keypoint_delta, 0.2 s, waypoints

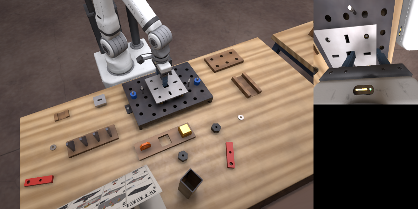R -8 661 584, 0 100 0, -38 0 92, 63. Base. Camera 1522, -4 83 55, 100 5 0

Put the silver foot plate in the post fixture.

R499500502498499506506502487
